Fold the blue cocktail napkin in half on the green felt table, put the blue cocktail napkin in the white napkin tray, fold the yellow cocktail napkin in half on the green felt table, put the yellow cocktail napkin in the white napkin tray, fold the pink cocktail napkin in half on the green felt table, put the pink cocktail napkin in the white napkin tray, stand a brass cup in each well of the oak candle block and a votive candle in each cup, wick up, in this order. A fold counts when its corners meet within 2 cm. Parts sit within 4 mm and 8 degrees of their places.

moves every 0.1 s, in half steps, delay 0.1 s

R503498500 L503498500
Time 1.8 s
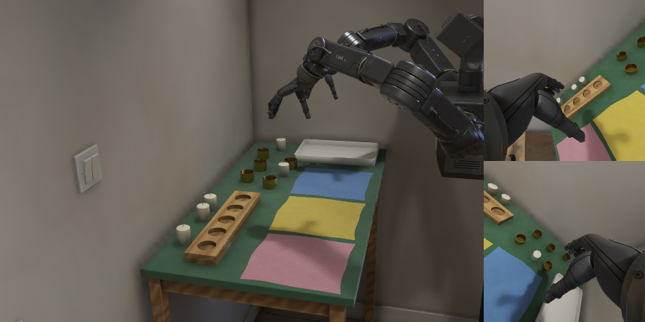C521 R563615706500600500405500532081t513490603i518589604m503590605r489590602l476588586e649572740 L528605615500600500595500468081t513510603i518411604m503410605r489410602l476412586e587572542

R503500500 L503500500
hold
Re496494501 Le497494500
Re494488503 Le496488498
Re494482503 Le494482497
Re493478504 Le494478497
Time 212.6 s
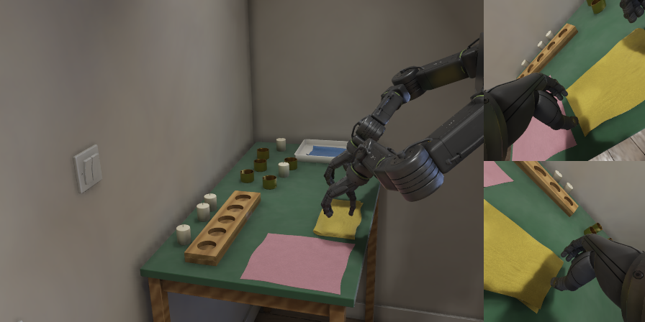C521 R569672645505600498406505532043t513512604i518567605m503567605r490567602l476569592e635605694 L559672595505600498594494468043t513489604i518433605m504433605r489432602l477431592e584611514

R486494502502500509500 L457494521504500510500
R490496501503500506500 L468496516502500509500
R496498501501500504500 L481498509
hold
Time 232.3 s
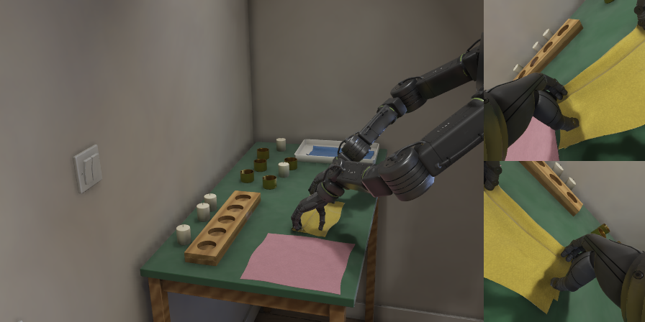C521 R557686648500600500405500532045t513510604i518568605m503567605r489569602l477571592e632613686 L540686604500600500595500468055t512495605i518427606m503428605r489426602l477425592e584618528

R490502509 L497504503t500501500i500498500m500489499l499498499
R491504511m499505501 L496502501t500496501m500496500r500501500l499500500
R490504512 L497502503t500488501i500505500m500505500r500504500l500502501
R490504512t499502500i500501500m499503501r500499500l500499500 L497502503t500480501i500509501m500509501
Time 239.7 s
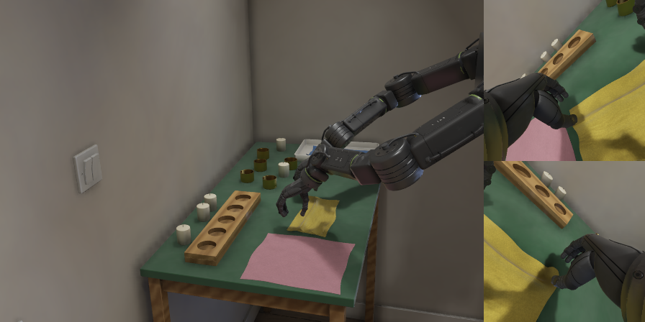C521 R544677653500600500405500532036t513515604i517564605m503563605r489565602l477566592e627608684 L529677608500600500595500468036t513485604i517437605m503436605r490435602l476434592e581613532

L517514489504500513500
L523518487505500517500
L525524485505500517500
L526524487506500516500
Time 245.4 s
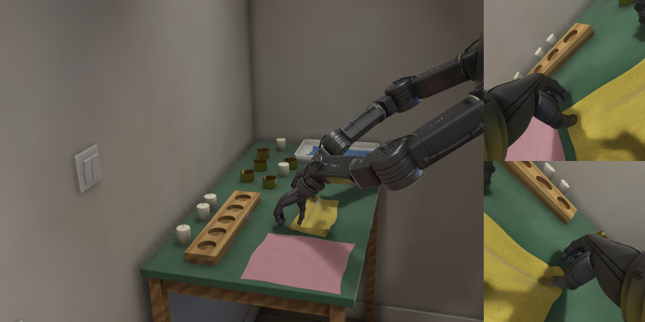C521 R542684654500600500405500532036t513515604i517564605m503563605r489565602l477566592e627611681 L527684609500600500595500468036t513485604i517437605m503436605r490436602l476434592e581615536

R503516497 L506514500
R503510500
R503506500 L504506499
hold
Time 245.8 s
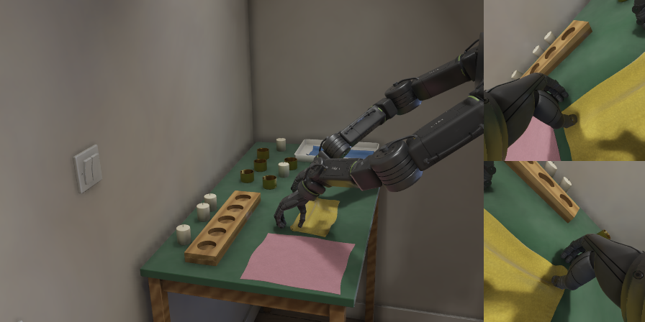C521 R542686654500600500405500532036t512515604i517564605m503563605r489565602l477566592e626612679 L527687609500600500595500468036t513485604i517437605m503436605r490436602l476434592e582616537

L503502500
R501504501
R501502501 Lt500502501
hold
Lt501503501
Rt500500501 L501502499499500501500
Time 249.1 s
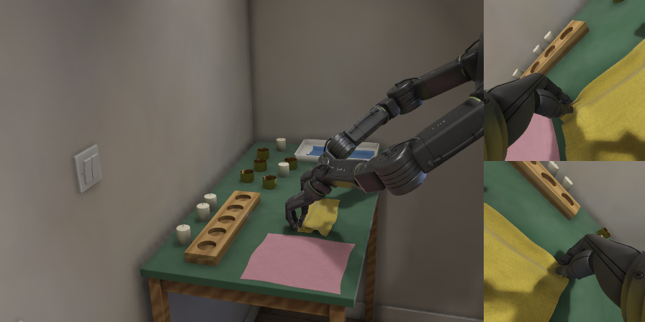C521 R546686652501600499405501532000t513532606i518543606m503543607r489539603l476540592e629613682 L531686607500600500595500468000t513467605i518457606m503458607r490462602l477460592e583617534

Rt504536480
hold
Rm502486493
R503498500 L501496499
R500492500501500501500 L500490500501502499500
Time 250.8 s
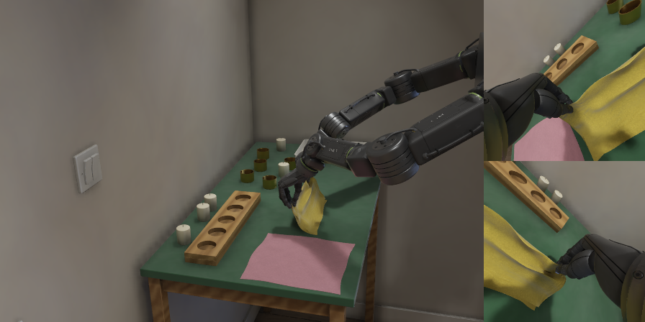C521 R543669654503600499405503532000t513534605i518543606m502541607r489538603l476540592e627606686 L527669609503600499594497467000t513467605i518456606m503458607r490462602l477460592e579610533

hold
hold
hold
hold
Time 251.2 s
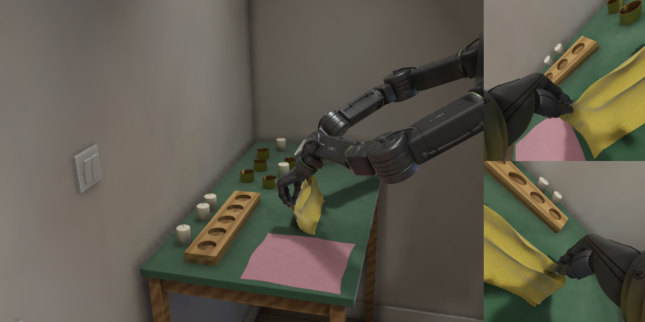C521 R542669654503600499405503532000t513534605i518543606m502541607r489538603l476540592e626604686 L527668609504600499594496467000t513467605i518456606m503458607r490462602l477460592e578609533

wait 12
R507488493500502500500 L503488494501502501500
R512476486501504501500 L506476489501504501500e495484483
R521460475500506503500 L509460481501508504500
R528448466501508504500 L511448474501512504500
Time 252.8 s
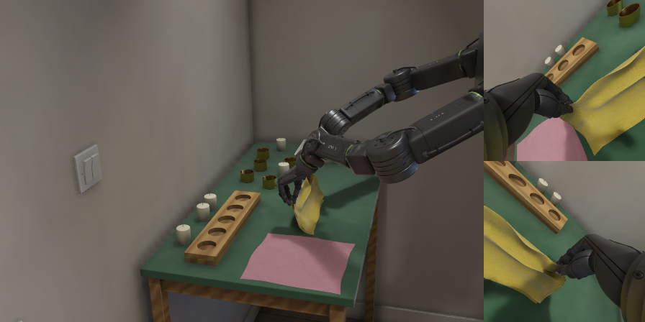C521 R543667653503600499406503534000t513534605i518543606m502541607r489538603l476540592e626603686 L527666608503600499594497466000t513467605i518456606m503458607r490462602l477460592e578608532

R536444459501510504500 L514444468501514504500
R540446455503510503500 L516444464503516503500
R543454449501510501500e489478500 L519454461501518501500
R548462445500510500500e479464495 L520464460501518501500
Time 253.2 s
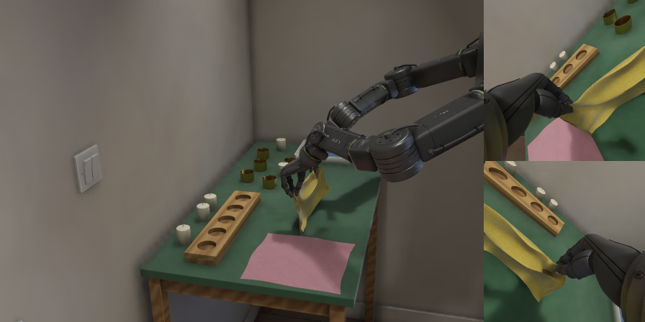C521 R549658646500600500408500539000t513534605i518543606m502540607r489538603l476540592e627602688 L529658603500600500591500458000t513467605i518457606m503458607r490462602l477460592e578604524

R552472441500512500500e472454490 L523472460500520500500
R555478441500512500500e468448486 L527478459500520500500
R556482440500512497500e463438480 L529482457500518500500
R556484440500510497500e456424470 L532484457500518500500
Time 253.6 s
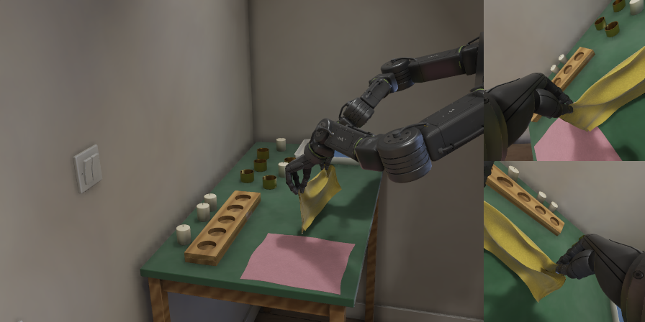C521 R557653637499600500410499545000t513534605i518543606m502540607r489538603l476540592e623595687 L533653596500600500586501449000t512467605i518457606m503458607r490462602l477460592e579601514

R556486440500510497500e452410460 L532486457500518500500
R558488442501510499500e451410447 L534488458499518499500
R559490443501510499500e453412437 L534490458499518499500
R559490443500510497500e459420432 L536492459499518499500e515488470
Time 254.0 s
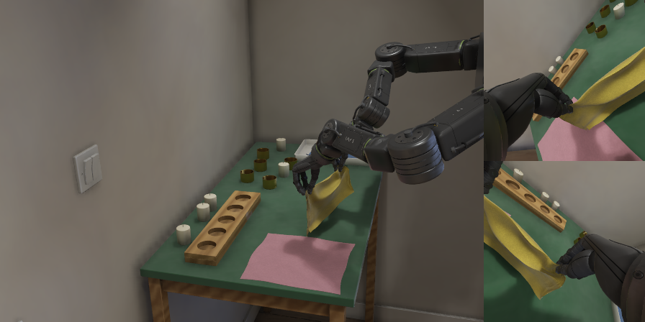C521 R565651627499600500413500549000t513534605i518543606m502540607r489538603l476540592e616582682 L537651589499600500580501440000t512467605i518457606m503458607r490462602l477460592e582598505

R556492446500510497500e463430431 L536492462500516500500e522482456
R552496453500508497500e470442429 L534494466500514500500
R543498461500508500500e477456440 L528496471501512499500
R534498472e485470454 L522498480
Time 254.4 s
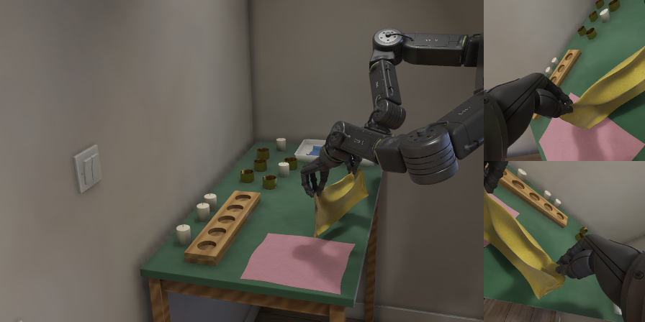C521 R574650618500600500416500554000t513534605i518543606m502540607r489538603l476540592e610570671 L543650582499600500575501433000t512467605i518457606m503458607r490462602l477460592e586595498

R520498484 L515498489500506500500
hold
hold
hold
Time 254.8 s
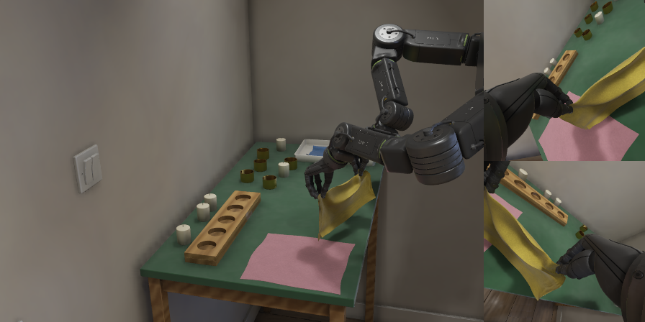C521 R577650615500600500417500555000t513534605i518543606m502540607r489538603l476540592e608567665 L544650580500600500572501431000t512467605i518457606m503458607r490462602l477460592e588594494

hold
hold
hold
R503498503
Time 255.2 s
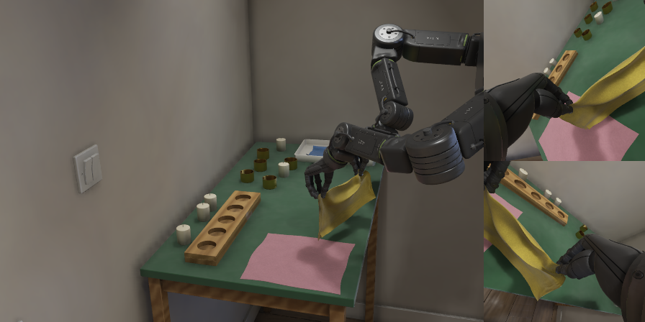C521 R577650615500600500417500555000t513534605i518543606m502540607r489538603l476540592e608566665 L545650580500600500572500431000t512467605i518457606m503458607r490462602l477460592e588594494

hold
hold
hold
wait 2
B501500498
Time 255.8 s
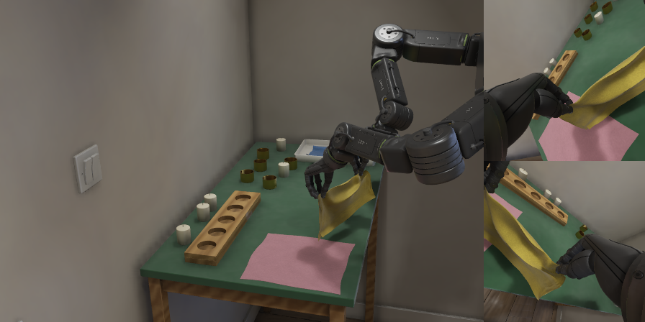C521 R577650615500600500417500555000t513534605i518543606m502540607r489538603l476540592e608566665 L545650580500600500572500431000t512467605i518457606m503458607r490462602l477460592e588594494

B504500491
B509500480
B515499469
L498500504 B519499460
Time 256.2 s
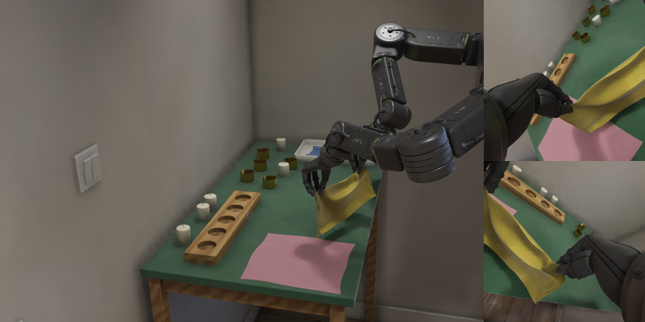C521 R576650619500600500419500559000t513534605i518543606m502540607r489538603l476540592e609566668 L543650586500600501569501428000t512467605i518457606m503458607r490462602l477460592e584594498

B523499451
B527498442
B531498435
B533498429
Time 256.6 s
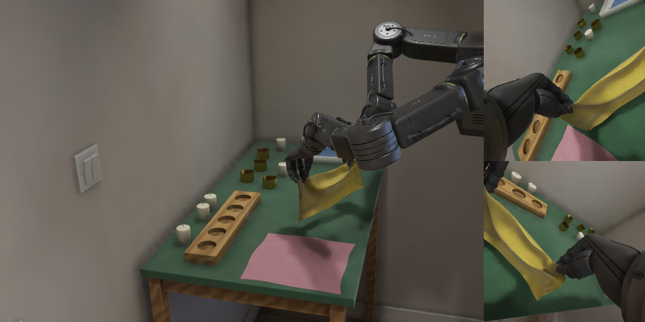C521 R573650640500600500429500570000t513534605i518543606m502540607r489538603l476540592e612566681 L534650612500600500557501418000t512467605i518457606m503458607r490462602l477460592e564594516

B535497425
B537497421
B538497419
B538497419
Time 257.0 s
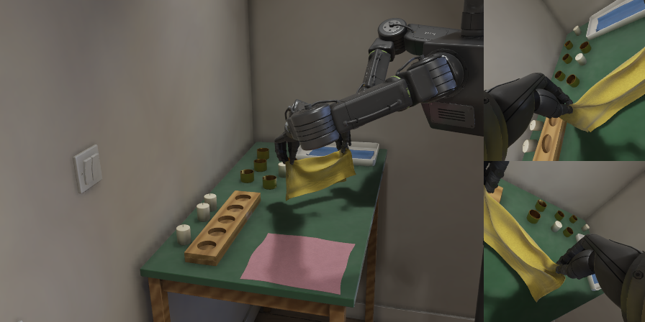C521 R574650670500600500447500585000t513534605i518543606m502540607r489538603l476540592e622566700 L530650651500600500537500407000t512467605i518457606m503458607r490462602l477460592e538594550

B537496421
B536497423
B534497426
B532498431
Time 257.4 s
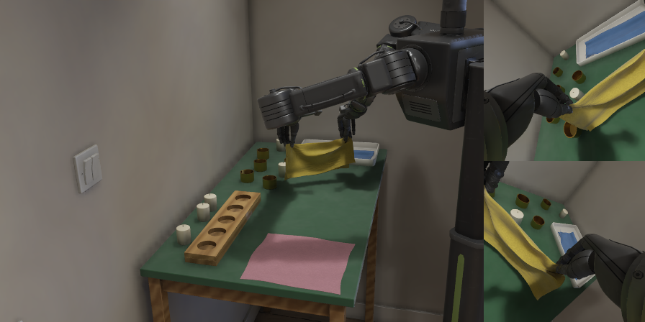C521 R583650699500600500468500595000t513534605i518543606m502540607r489538603l476540592e637566718 L536650692500600500515500401000t511467605i518457606m503458607r490462602l477460592e519594592

B529498438
B525498446
B521498455
R504498496 B517499464
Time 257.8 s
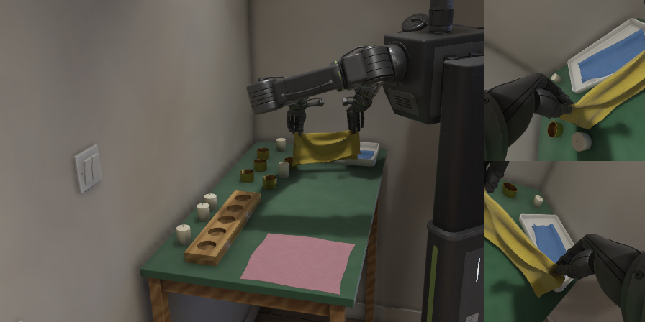C521 R594650720500600500486500599000t513534605i518543606m502540607r489538603l476540592e651566729 L547650721500600500497500400000t511467605i518457606m503458607r490462602l477460592e512594627

B512500474
B507500485
hold
hold
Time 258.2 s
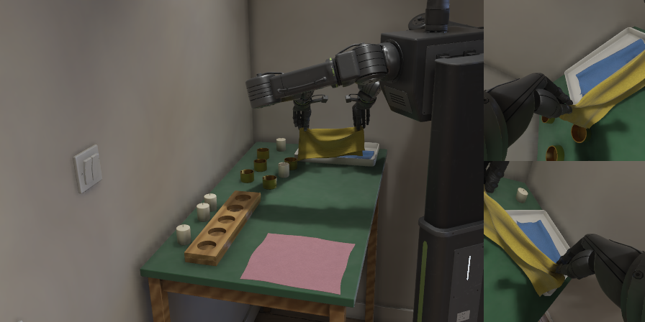C521 R599650727500600500492500600000t513534605i518543606m502540607r489538603l476540592e658566733 L552650731500600500490500400000t511466605i518457606m503457607r490462602l477460592e511594643

B500500500
hold
hold
hold
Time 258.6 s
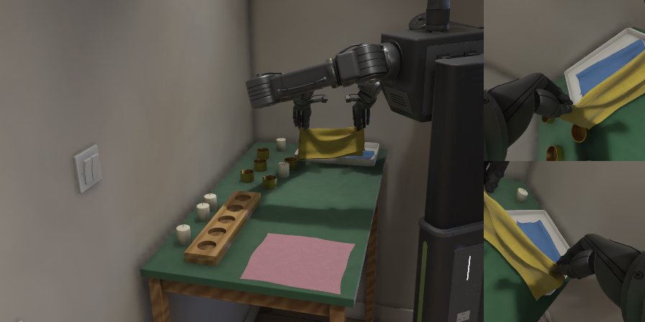C521 R599650726500600500492500600000t513534605i518543606m502540607r489538603l476540592e658566733 L552650730500600500490500400000t511466605i518457606m503457607r490462602l477460592e511594643

hold
hold
hold
hold
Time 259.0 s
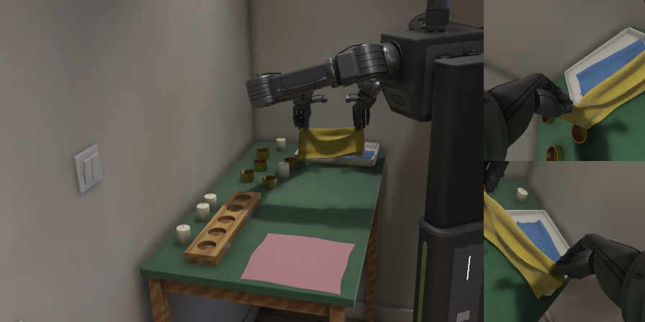C521 R599650726500600500492500600000t513534605i518543606m502540607r489538603l476540592e658566733 L552650731500600500490500400000t511466605i518457606m503457607r490462602l477460592e511594643

hold
hold
hold
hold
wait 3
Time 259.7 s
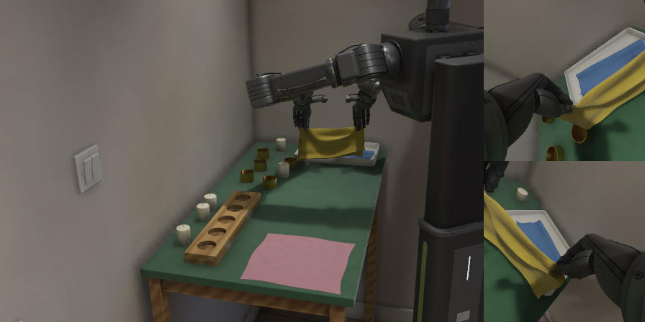C521 R599650726500600500492500600000t513534605i518543606m502541607r489538603l476540592e658566733 L552650731500600500490500400000t510466605i518457606m503457607r490462602l477460592e511594643

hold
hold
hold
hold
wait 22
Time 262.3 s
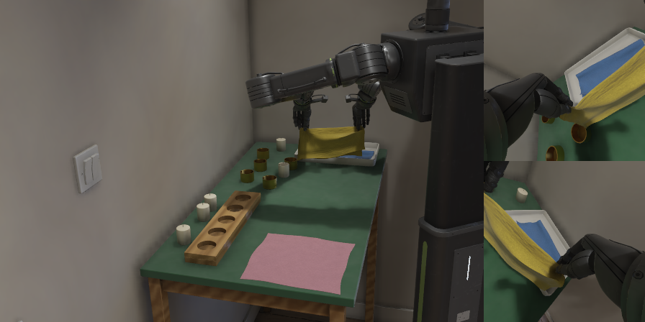C521 R599650726500600500492500600000t513534605i518543606m502540607r489538603l476540592e658566733 L552650731500600500490500400000t509465605i518459605m503457607r490462602l477460592e511594643

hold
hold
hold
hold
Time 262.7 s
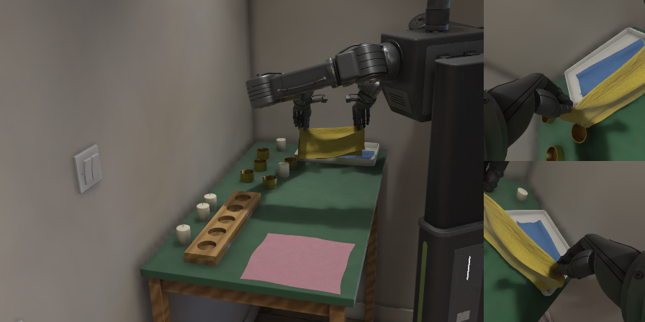C521 R599650726500600500492500600000t513534605i518543606m502540607r489538603l476540592e658566733 L552650731500600500490500400000t509465605i518459605m503457607r490462602l477460592e511594643

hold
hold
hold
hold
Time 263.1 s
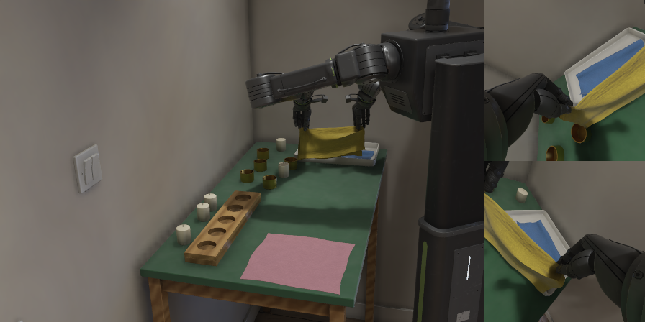C521 R599650726500600500492500600000t513534605i518543606m502540607r489538603l476540592e658566733 L552650731500600500490500400000t509465605i518459605m503457607r490462602l477460592e511594643

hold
R503508497500502500500e492500497 L504506502500504500500
R504518496500504500500e483500494 L505516506500508500500
R507530493500508500500e476504492 L508530514500516500500
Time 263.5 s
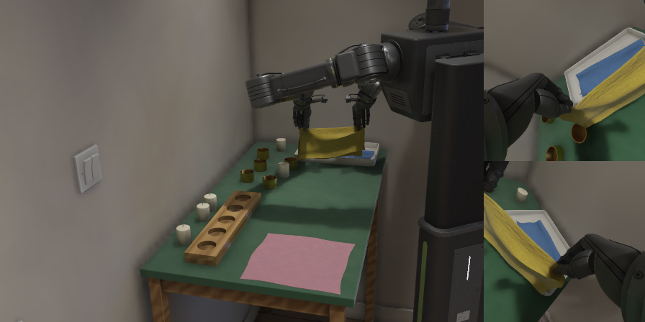C521 R599650726500600500492500600000t513534605i518543606m502540607r489538603l476540592e658566733 L552650731500600500490500401000t509465605i518459605m503457607r490462602l477460592e511594643

R507538493500510500500e478514493 L510540520500520500500
R507544493500510500500e478526493 L513544526500520500500
R507546496500510500500e482530495 L516544529501520501500
R509544498500510500500e485534495 L516542532501516501500
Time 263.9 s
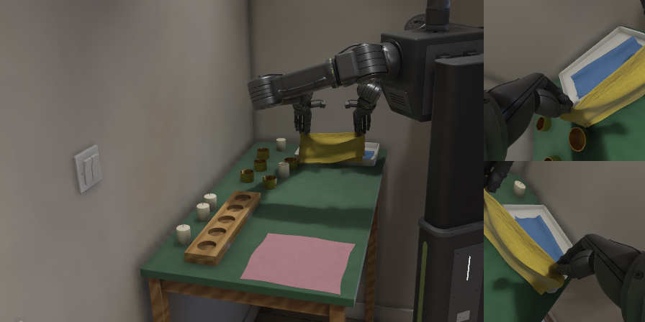C521 R600656726500600500497500600000t513534605i518543606m502540607r489538603l476540592e654568732 L553656734500600500480500402000t509465605i518459605m503456607r490462602l477460592e513596647

R508540500500508500500 L516540535501514501500
R511536512501508501500 L517536539500510500500
R513532523501506501500 L518532543500510500500
R517528533500506500500 L519528545
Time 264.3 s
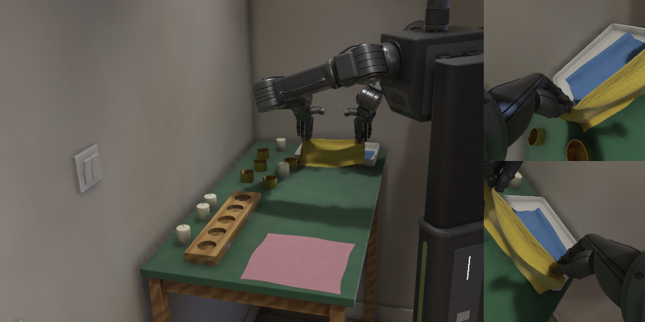C521 R601663726500600500502500600000t513534605i518543606m502540607r489538603l476540592e652573731 L555663740500600500472500404000t509465605i518459605m503456607r490462602l477460592e516600653

R518528540500506500500 L521526546501506501500
R519526545 L521524546
R519528545500506500500e528524510 L519526545
R519528545499506501500 L518528546499502501500
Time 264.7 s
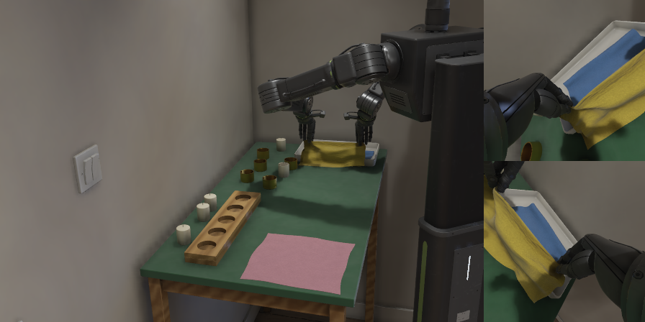C521 R603668732500600500506500600000t513534605i518543606m502540607r489538603l476540592e655577732 L558668748500600500468500405000t509465605i518459605m503456607r490462602l477460592e521602660

R519528545496506501500 L518528546497500503500
R519528545493506501500 L518528546494500503500
R519530545493506501500e534528507 L518528543493500504500
R518530546490508501500e538538506 L518528543490500504500
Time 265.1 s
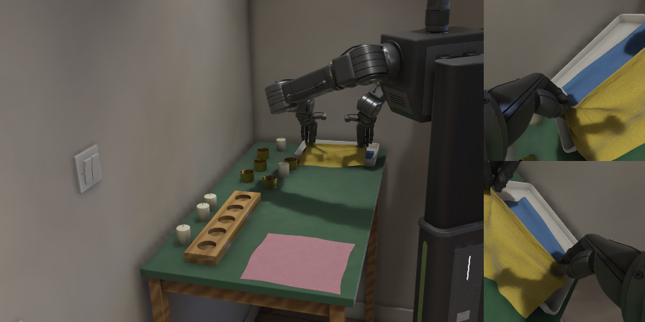C521 R606673740500600498509503600000t513534605i518543606m502540607r489538603l476540592e659580734 L561673755500600498468498405000t509465605i518459605m503456607r490462602l477460592e527605668

R518530546489508502500e542546505 L518528546488500505500
R518528543487510504500e544548503 L518526543488500505500
R518526540487510504500e541548500 L517524539488500505500
R514520533489510502500e528536498 L513518532490500507500
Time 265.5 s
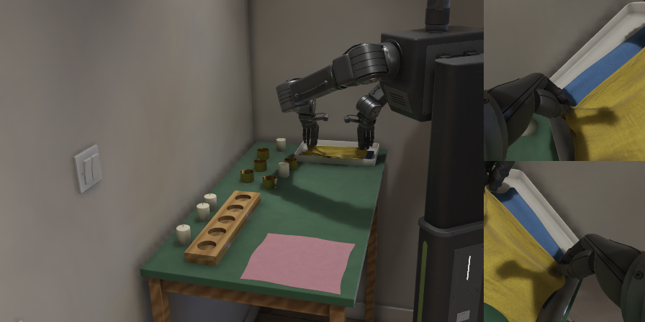C521 R608678747499600491513509599000t513535605i518543606m502540607r489538603l476540592e666587734 L563679763498600491467491406000t509465605i518459605m503456607r490462602l477460592e537607678

R512514525490508501500 L510514523491500505500
R507508513 L507508513
L504502504
R503500500500502500500
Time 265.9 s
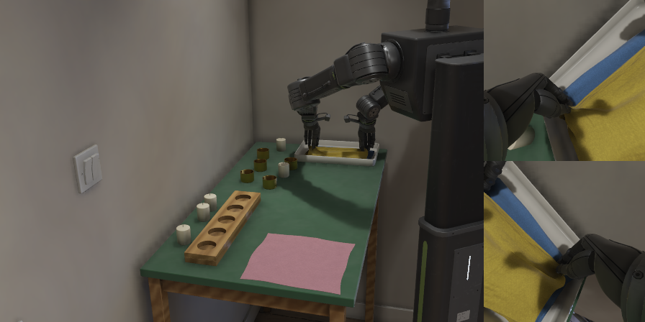C521 R610681752497599485518515597000t513535605i518543606m502541607r489538603l476540592e670591734 L565682767495599485468485407000t509465604i518459605m503456607r490462602l477460592e546608684

hold
hold
R501502501499502501500 L503500500499500501500
R503504506496502501500 L504502504496500501500
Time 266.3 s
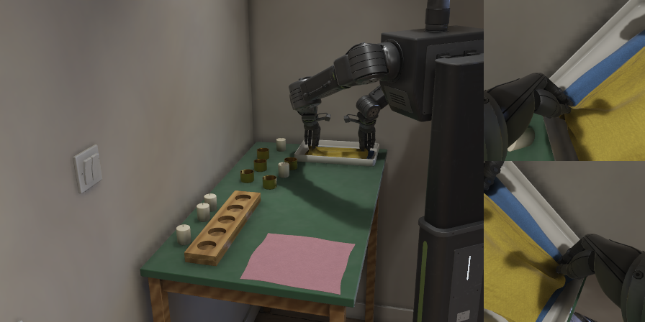C521 R610682752497599485519515597000t513535605i518543606m502541607r489538603l476540592e670591734 L565682768495599485468484407000t509465604i518459605m503456607r490462602l477460592e547608684

R504506510491504502500 L505504509493498504500
R507506513490504504500 L505506512491500502500
R507506510491504502500 L507506510493500504500
R505506509493504501500 L505504506493500504500
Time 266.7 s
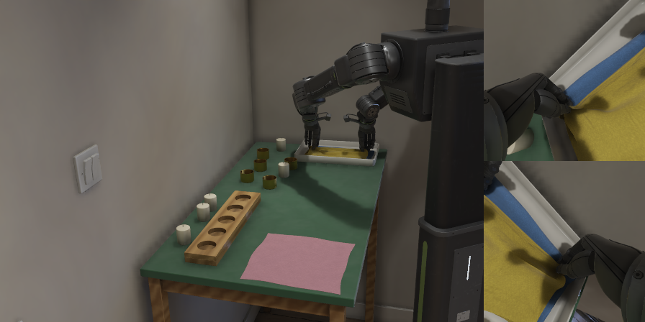C521 R610683754496598481520519596000t513535605i518543606m502541607r489538603l476540592e670592734 L566683769494598482468481407000t509465604i518459605m503456608r490462602l477460592e551607687

hold
R501500501
hold
hold
